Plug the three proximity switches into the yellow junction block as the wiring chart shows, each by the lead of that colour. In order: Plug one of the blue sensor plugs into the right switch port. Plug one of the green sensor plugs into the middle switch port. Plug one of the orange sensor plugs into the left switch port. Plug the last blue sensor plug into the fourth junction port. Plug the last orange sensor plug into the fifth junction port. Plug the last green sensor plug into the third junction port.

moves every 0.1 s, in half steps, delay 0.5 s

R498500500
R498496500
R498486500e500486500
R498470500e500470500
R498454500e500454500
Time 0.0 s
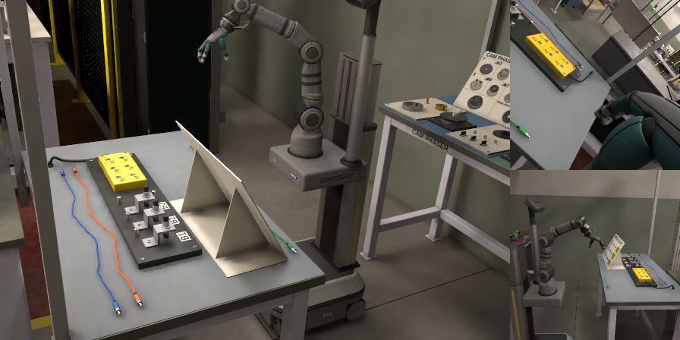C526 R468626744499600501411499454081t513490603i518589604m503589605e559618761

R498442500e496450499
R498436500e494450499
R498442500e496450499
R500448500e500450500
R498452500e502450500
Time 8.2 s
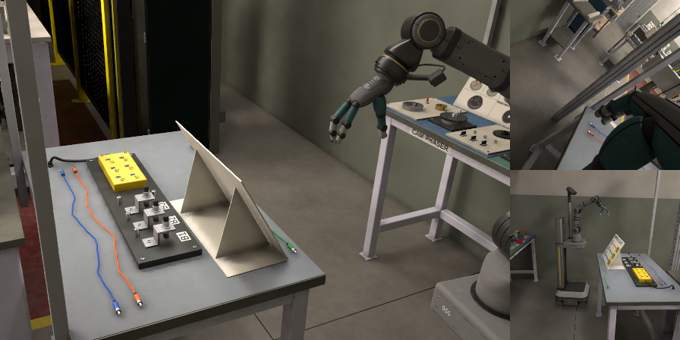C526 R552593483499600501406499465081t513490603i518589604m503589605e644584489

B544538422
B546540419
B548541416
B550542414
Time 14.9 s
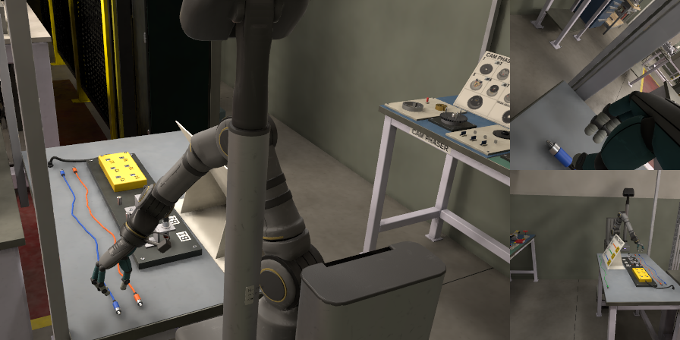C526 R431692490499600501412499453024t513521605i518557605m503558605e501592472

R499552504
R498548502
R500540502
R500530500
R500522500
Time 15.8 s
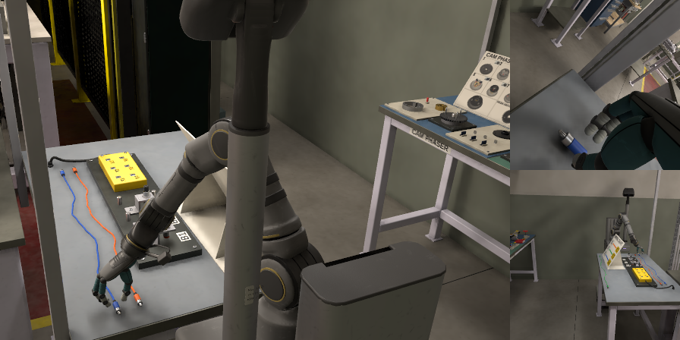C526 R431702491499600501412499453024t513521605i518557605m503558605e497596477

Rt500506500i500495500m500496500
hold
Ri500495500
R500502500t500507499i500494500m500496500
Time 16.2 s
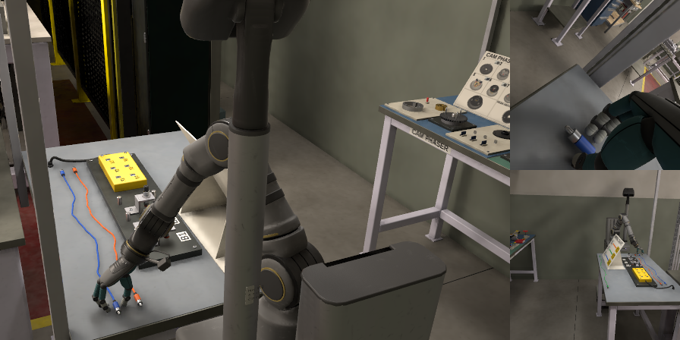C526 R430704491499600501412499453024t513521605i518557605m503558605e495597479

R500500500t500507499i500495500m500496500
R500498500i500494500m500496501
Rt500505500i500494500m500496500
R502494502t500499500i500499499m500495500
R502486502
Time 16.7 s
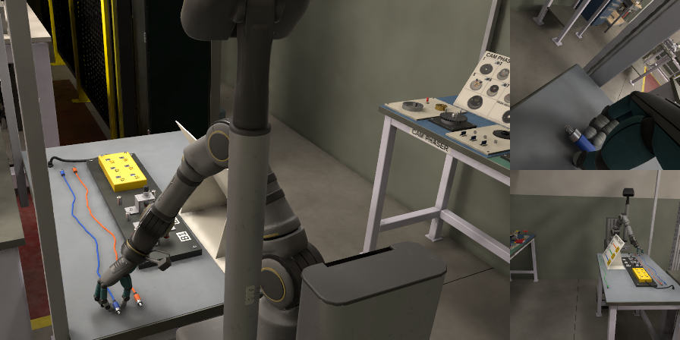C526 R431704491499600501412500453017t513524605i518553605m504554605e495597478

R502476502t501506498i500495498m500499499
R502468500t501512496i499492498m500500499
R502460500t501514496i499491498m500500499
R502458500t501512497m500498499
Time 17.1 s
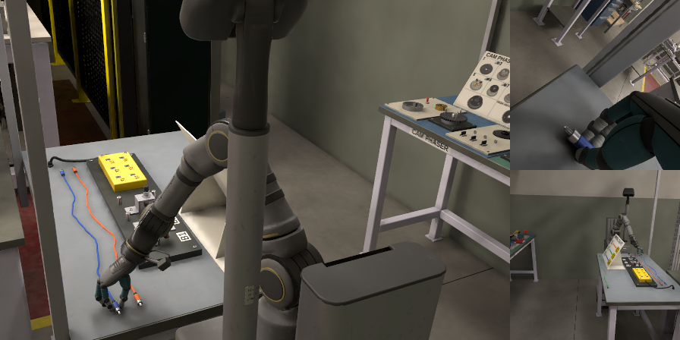C526 R430704491499600501412499453009t513528605i518549606m503550606e496597478

R500460500m500497499
R500472500
R500484500
hold
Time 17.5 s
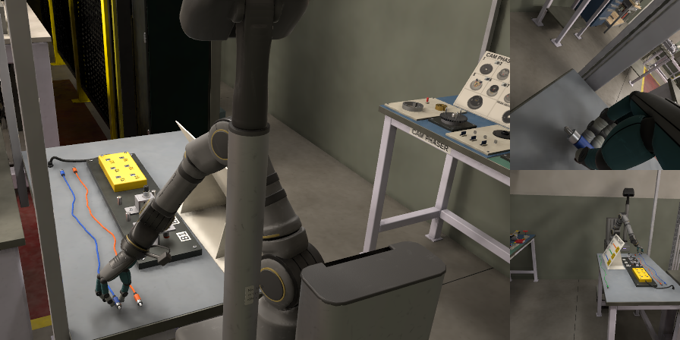C526 R431700491498600501412499453008t513528604i518548606m503549605e497595477

hold
hold
hold
R502484508506504499500
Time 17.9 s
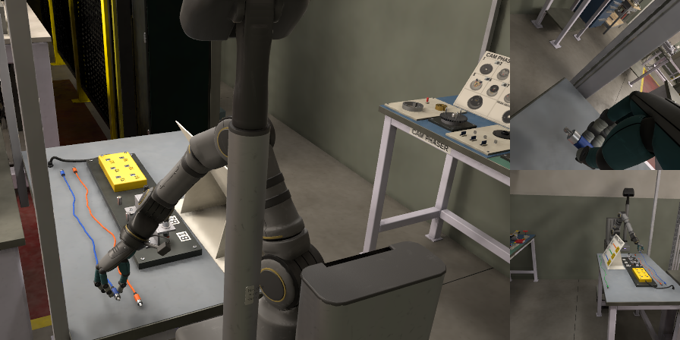C526 R431694491499600501412499453008t512529605i517548606m503549605e500592473

R502468516514508497500
R499454533525514494500
R499452551536518494500
R501452578547520492500
R504454602554522492500
R507456623559520491500
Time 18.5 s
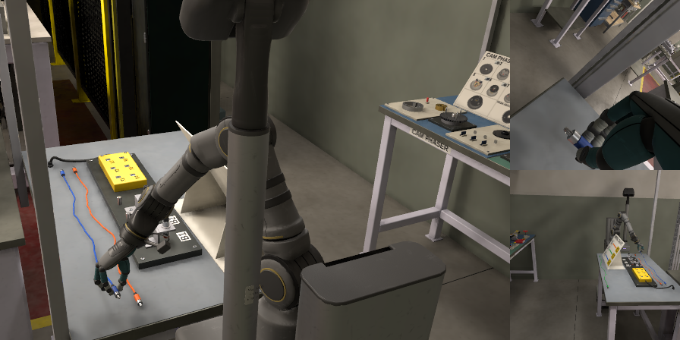C526 R431692491499600503411501454007t512529605i517548606m503549605e500592472

R508460638561518490500
R507464644562512492500
R509468643562508494500
R512468647563502496500
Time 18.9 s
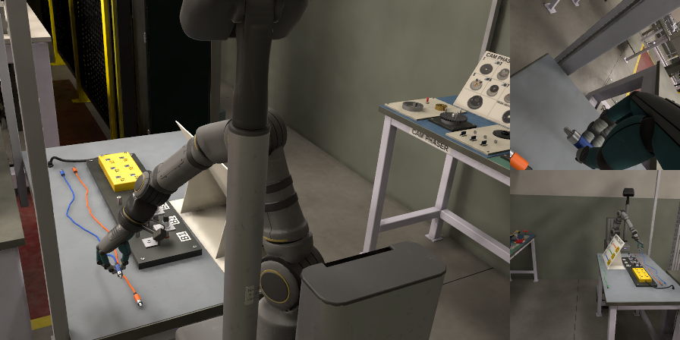C526 R431684502505597525407513465007t512529605i517548606m503549605e504589466

R514468648563496498500
R517466650562490503500
R519466649561486509500
R517468644559484516500
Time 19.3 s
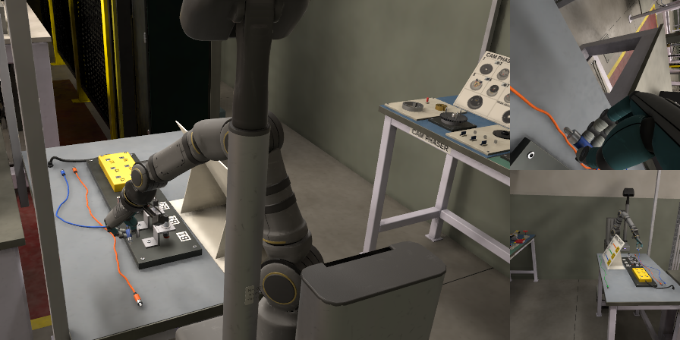C526 R432676527513581557405527483007t512529605i517548606m503549605e503589464

R514474636557482524500e490532574
R504482622552480531500
R498494609547482539500
R489508590540484540500
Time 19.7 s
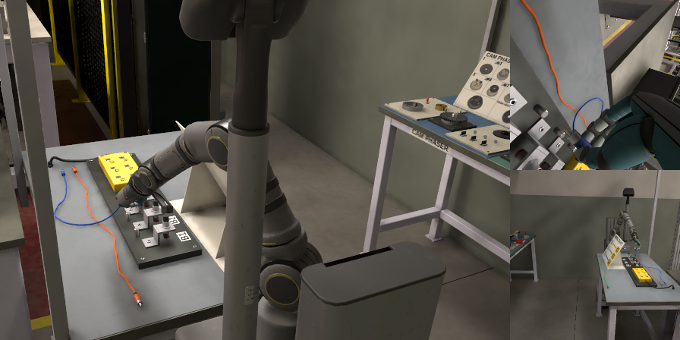C526 R434669553510555583405531491007t512529605i517548606m503549605e497592466

R486522575533488540500
R486532556523494532500
R490538545515498523500
R493534532
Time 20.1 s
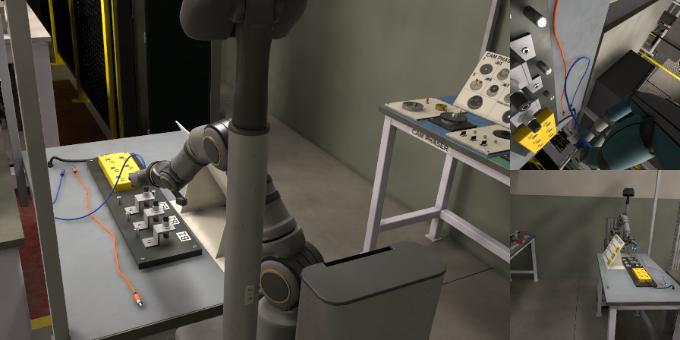C526 R434663576495525597402519490007t512529605i517548606m503549605e494597477

R497528523
hold
R501508504
hold
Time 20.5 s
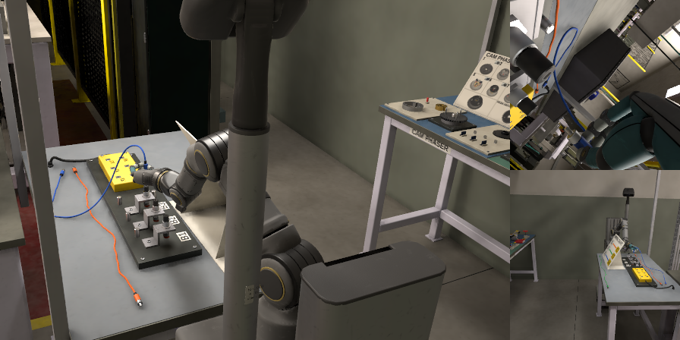C526 R431666589485505599401500485007t512529605i517548606m503549605e489610491

hold
hold
R501508504511498504500
R501518504517498504500
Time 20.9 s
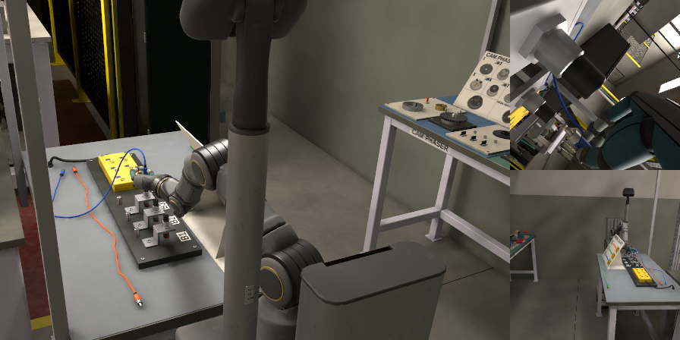C526 R430670593485502599401497485007t512529605i517548606m503549605e487617495

R503522505515498505500
R503518503
R502512502502500502500
R502510500
R502508500
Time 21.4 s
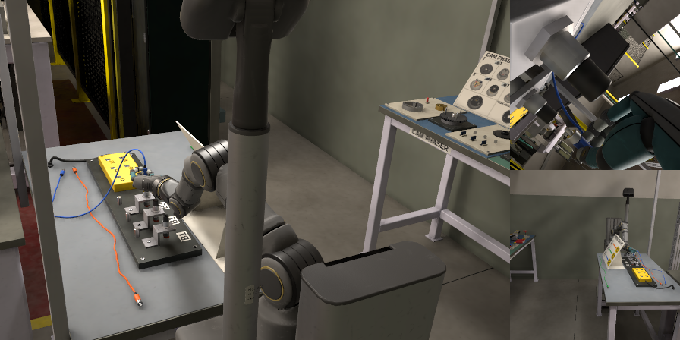C526 R430671593484499599401496484007t512529605i517548606m503549605e486618496

R500508500
R500508502
hold
R502506500
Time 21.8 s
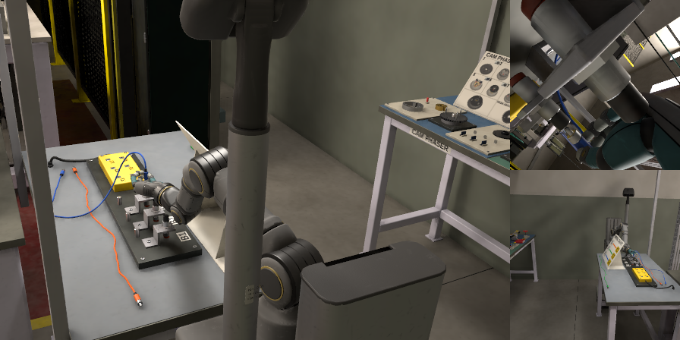C526 R430674593484494599401495484007t512529605i517548606m503549605e485623498

hold
hold
R500504500493500497500
R500502498487500497500
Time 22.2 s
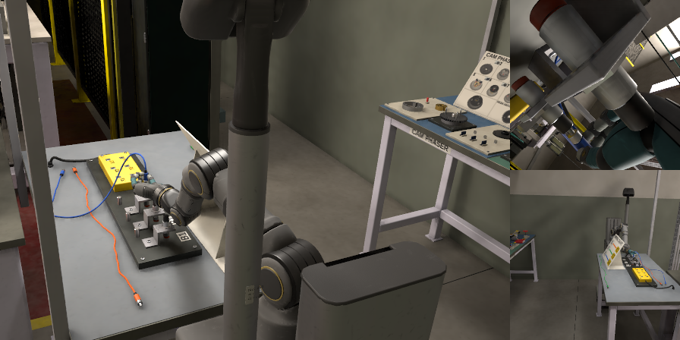C526 R430675593484493598401495484007t512529605i517548606m503549605e485624498

R500498498483500496500
R502496498481500498500
hold
R502498500494500499500
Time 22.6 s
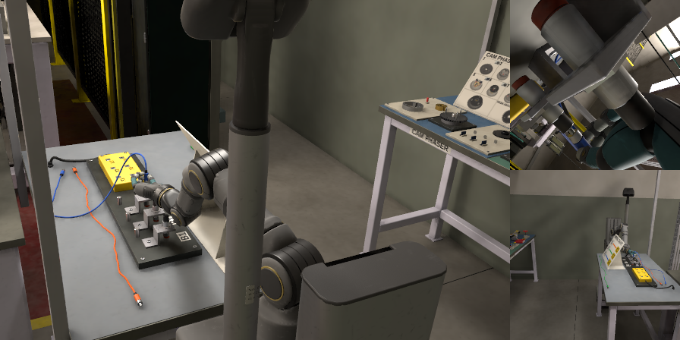C526 R430675593484493598401495484007t512529605i517548606m503549605e485624498

R502500500
hold
hold
Rt503514495i500489496m500497499
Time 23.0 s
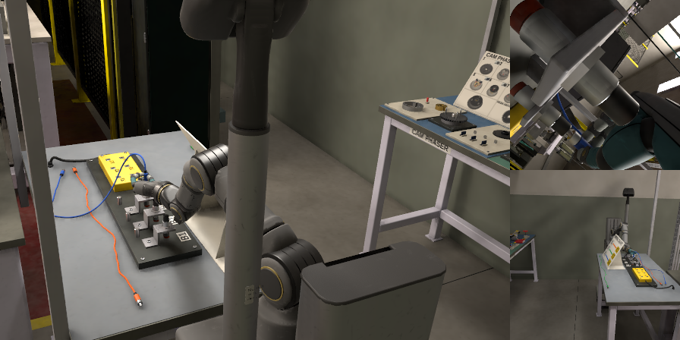C526 R430675593484503599401495484007t512529605i517548606m503549605e486621497

hold
R502502500t504515495
R502506500
R502508500
R502510502
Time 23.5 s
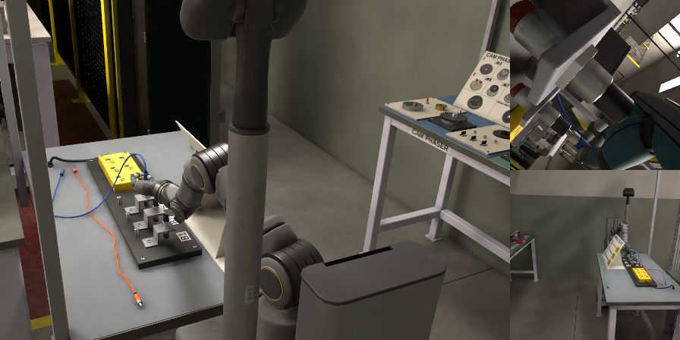C526 R430675593484505599401496484007t512529605i517548606m503549605e486620497

R502510502
R502512502
hold
hold
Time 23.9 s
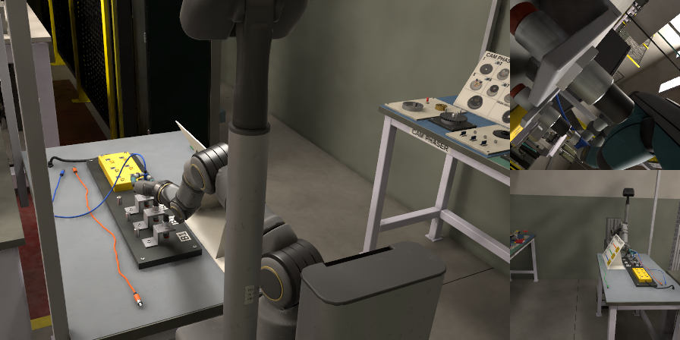C526 R430676593484504599401495484006t512530604i518548606m503549605e486620497

Rt507513495i499489495m501496498
hold
hold
R503502503t507511496i498490496m500496498
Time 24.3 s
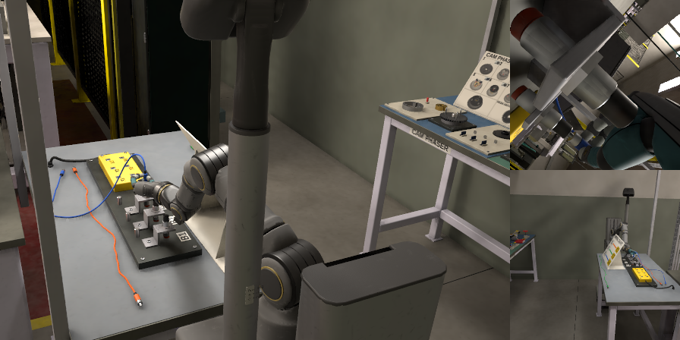C526 R430676593484504599401495484005t510531604i518547606m503549606e486621497

R503498503t506508498i499493498m500497499
Rt502503499i500497499m500499499
Rt499500500i501500500m500501500
Rt499499500i500501500m500502500
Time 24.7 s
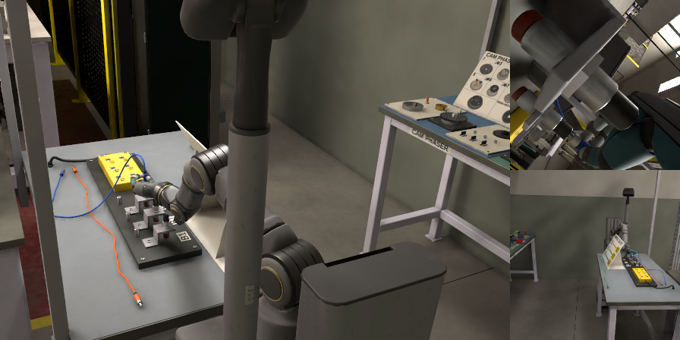C526 R430676593484504599401495484005t510531604i519547606m504549605e486621497

Rt500499500i500502500m500503501
Rt500498499i500502499m500503500
Rt501494500i500507499m500506500
Rt502492500i500509499
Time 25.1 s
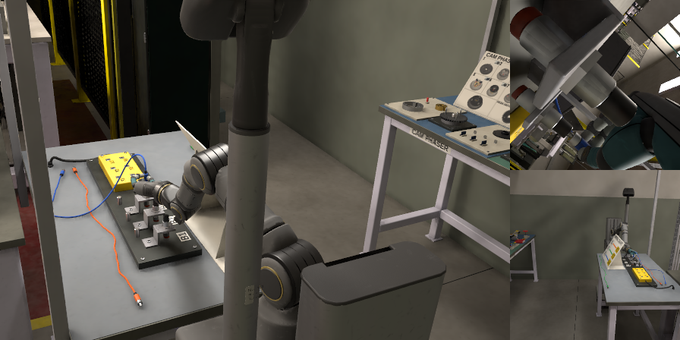C526 R430676593484505599401496484007t510529604i519548606m504549605e486620497

Rt502495501i499507500
Ri499503500
Rt501500500
Ri500499500
Rt501500500
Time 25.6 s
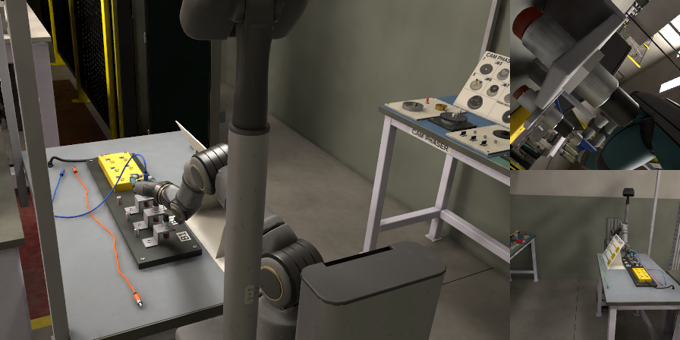C526 R430676593484505599401496484015t510526604i519552605m504554605e486621497

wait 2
R500498502497500497500
R500498502494500493500
R499496504492500490500
R499496504492500490500
hold
R500498502497500497500
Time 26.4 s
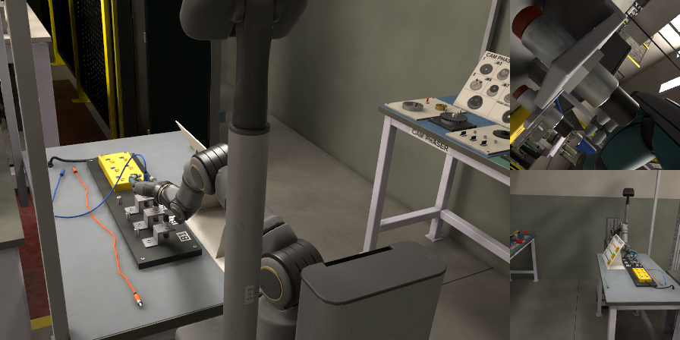C526 R430676593484505599401496484022t513522605i518557605m504556605e486621497

hold
hold
hold
R502500500t500505500i500496500m500495500
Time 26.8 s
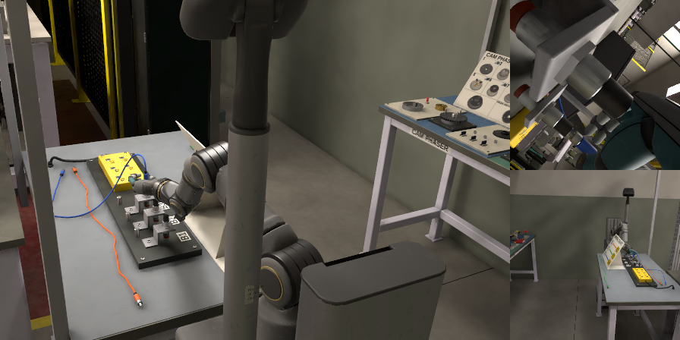C526 R430676594484509598401500484022t513522605i518556605m504556605e486619497

hold
Rt500505500i500496500m500495500
Rt500505500i500496500m500495500
Rt500505500i500496500m500495500
Rt500499500i500496500m500495500
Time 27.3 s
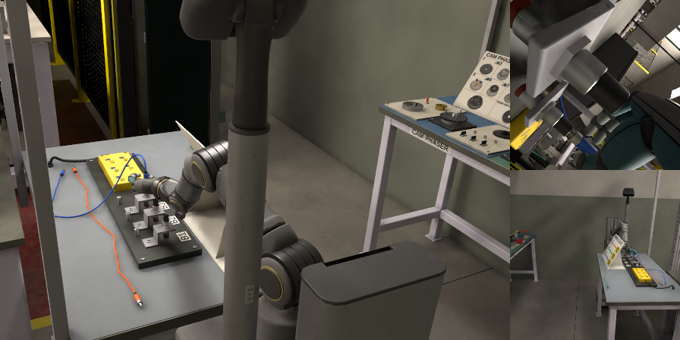C526 R430676594484511598401502484022t513522605i518556605m504556605e487619496

Ri500495500m500500499
Rt500499499i500495500
Rt500503499i500498500m500499499
Rt500508499i499498499m500496500
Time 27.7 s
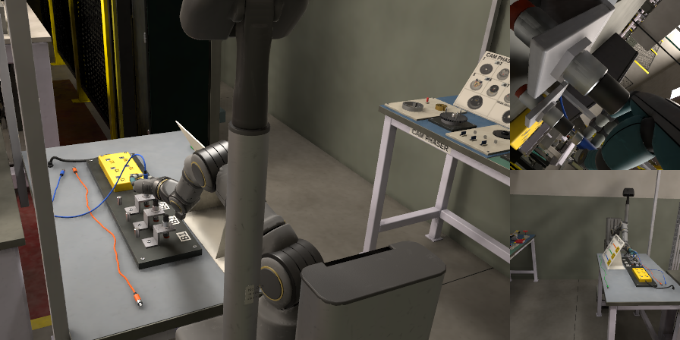C526 R430676594485511598401502484012t513527605i518552605m504551605e487619496

Rt501512497i499496498m500495499
Rt501512497i499494498
Rt501512496i500493497m500495498
Rt501511497
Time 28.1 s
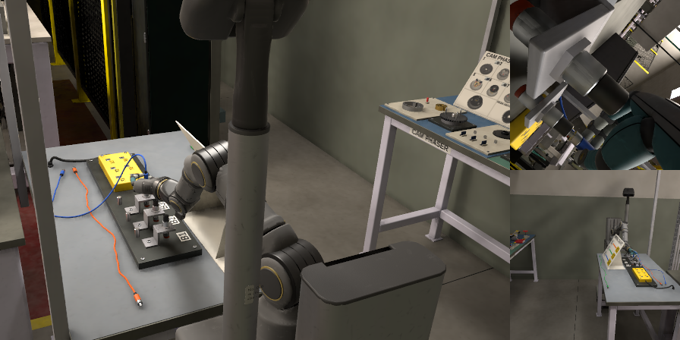C526 R430676594484511598401502484011t513525605i518548606m504549605e487618496

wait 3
R502498498
R501500496
R501500496
R501500496
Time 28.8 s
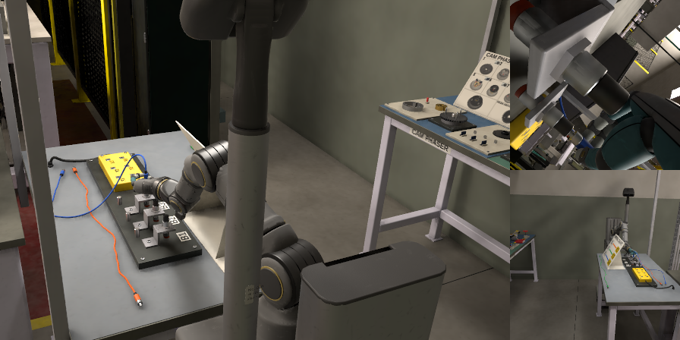C526 R430676594485511598401502484008t513527605i518548605m503548606e487618496

hold
hold
hold
Ri499495499m501495498
hold
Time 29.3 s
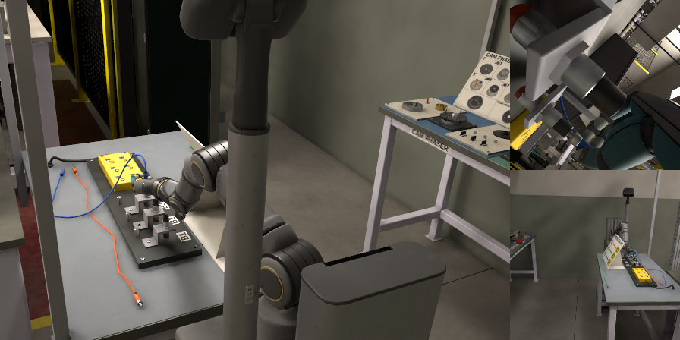C526 R430676593485511598401502484008t513527605i518547605m503548606e486618496

hold
R502500498
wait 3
Rt501514496i500494497m500494497
Rt502520492i500489495m500492496
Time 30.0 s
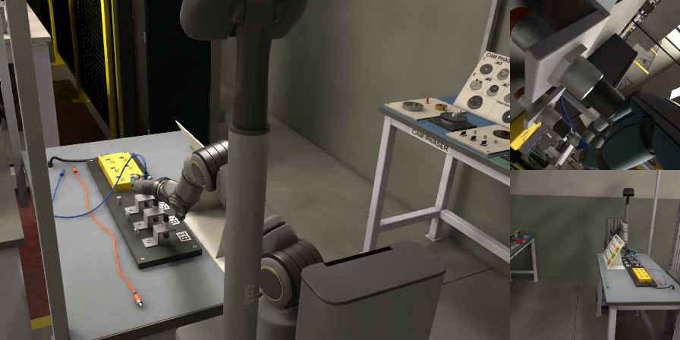C526 R430676593484511598401502484008t512527605i517547605m504548606e486618496

Rt503523491i499488494m500491495
Rt503523491i499488495
R500504500m500490495
R500506500
R500508502
R500510502
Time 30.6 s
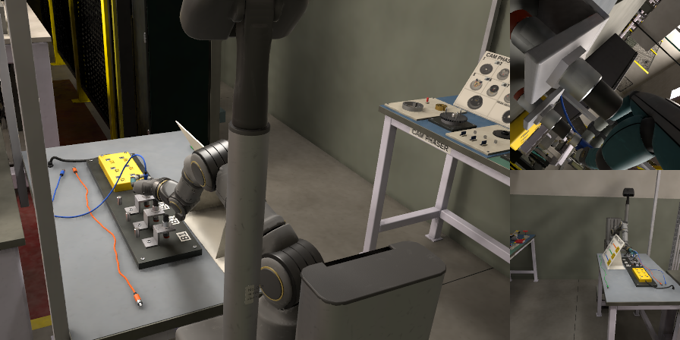C526 R430676592484511598401502484007t512528605i518547605m504547605e486618496

R502512502
R502514502
R502516502
R502518502
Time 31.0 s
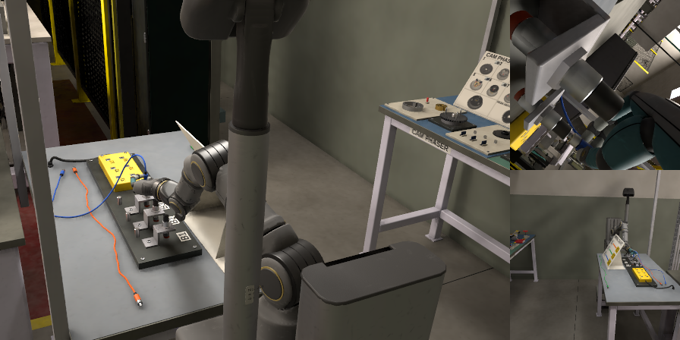C526 R430676592484511598401502484006t512528605i518546605m503547605e486618496

R502520502
R503522503t507523491
hold
hold
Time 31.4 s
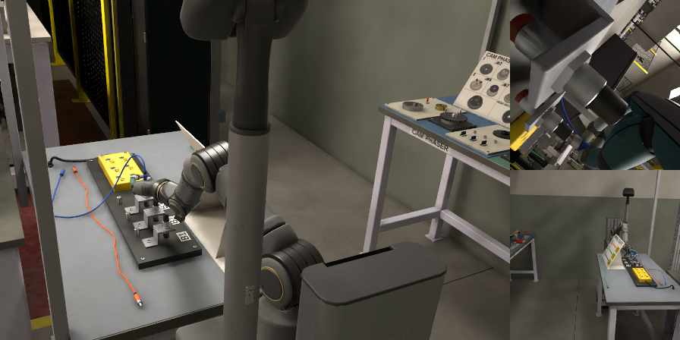C526 R430677592484510598401501484006t510528605i518546605m502547605e486619496

hold
R503510503t507519493i499492497m502491496
R502504502t507516495i499494498m502492497
R502500502t507514496i500495499m501493497
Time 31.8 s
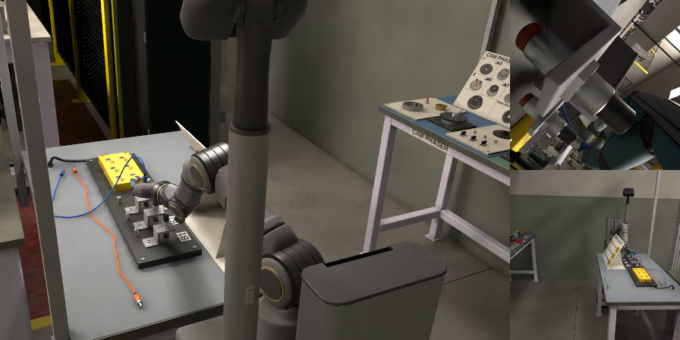C526 R429678592484510598401501484006t510528605i518545605m502547605e486620497

R502496502t505510497i500497498m500495497
R502496502t501504499i500499499m500498499
Rt498500500i500500499m500501500
R500498502t498499500i500501500m500502500
Rt499499500i500501500m500502500
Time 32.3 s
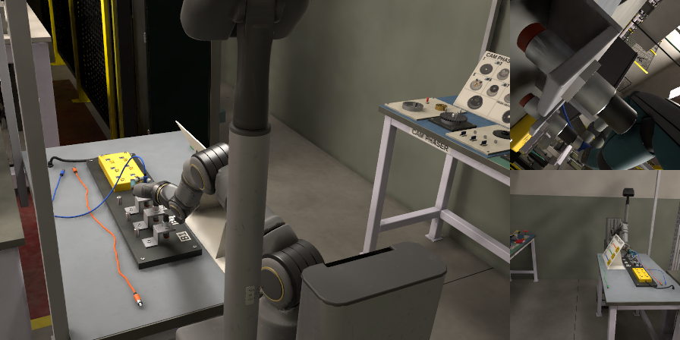C526 R430678592484510598401501484006t510528605i517546605m503547605e486620497

Rt499498499i500502500m500503500
Rt500495499i500506500m500506500
Rt501493499i500509500m500508500
Rt502495500m500507500
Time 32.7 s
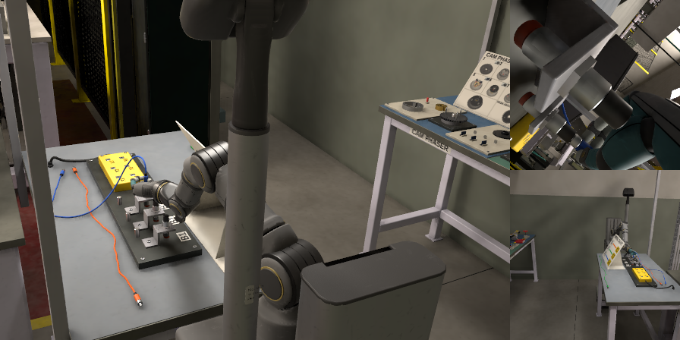C526 R430678592484511598401502484009t511526605i518547605m503548605e486619496

Rt502498500
R502500500t501501500
R502498491
R504494483
R508478470
